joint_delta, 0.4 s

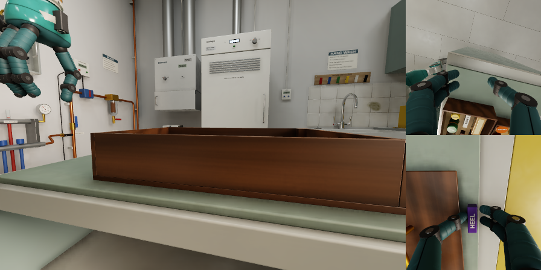R joints 92 120 -75 85 -69 82 -82, 390 -627 892, 0 0 -100, -34 -94 0, 22, tips 0 -20 145, 12 19 147, -12 19 147. L joints 120 74 -62 99 -74 107 45, 508 226 996, 0 0 -100, 98 -19 0, 51, tips 0 35 146, 12 -33 147, -12 -33 147. Torso joints 355. Base. Camera 182 -13 941, 99 -14 -9, -14 -99 0

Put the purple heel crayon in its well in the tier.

R499500499499500499499495t500503500i500496500m500496500 L500500500500500500500501t500500500i500500500m500500500 B500500500
